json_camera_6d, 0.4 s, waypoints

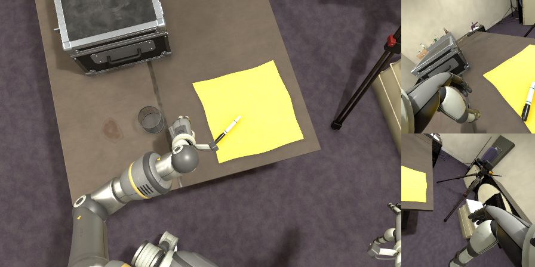R 459 225 813, 1 21 98, 50 -85 18, 81, tips 13 -10 103, 18 89 104, 3 89 105, -11 90 102, -24 88 86. L -35 -9 1025, 15 11 98, 34 93 -16, 36, tips 13 -15 105, 19 -64 106, 5 -63 106, -9 -33 55, -18 -33 50. Camera 1181, -1 -21 -98
{"right": {"position": [0.459, 0.225, 0.813], "rotation": [-0.867, -0.486, 0.110, 0.498, -0.849, 0.176], "gripper": 0.081, "thumb": [0.013, -0.010, 0.103], "index": [0.018, 0.089, 0.104], "middle": [0.003, 0.089, 0.105], "ring": [-0.011, 0.090, 0.102], "little": [-0.024, 0.088, 0.086]}, "left": {"position": [-0.035, -0.009, 1.025], "rotation": [0.929, -0.356, -0.100, 0.338, 0.928, -0.160], "gripper": 0.036, "thumb": [0.013, -0.015, 0.105], "index": [0.019, -0.064, 0.106], "middle": [0.005, -0.063, 0.106], "ring": [-0.009, -0.033, 0.055], "little": [-0.018, -0.033, 0.050]}}

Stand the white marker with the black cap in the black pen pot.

{"right": {"position": [0.462, 0.226, 0.813], "rotation": [-0.866, -0.487, 0.112, 0.499, -0.849, 0.174], "gripper": 0.081, "thumb": [0.013, -0.010, 0.103], "index": [0.018, 0.089, 0.104], "middle": [0.003, 0.089, 0.105], "ring": [-0.011, 0.090, 0.102], "little": [-0.024, 0.088, 0.086]}, "left": {"position": [0.050, 0.025, 1.119], "rotation": [0.656, -0.748, -0.100, 0.735, 0.664, -0.142], "gripper": 0.034, "thumb": [0.013, -0.015, 0.105], "index": [0.019, -0.062, 0.105], "middle": [0.005, -0.063, 0.106], "ring": [-0.009, -0.034, 0.055], "little": [-0.018, -0.033, 0.050]}}
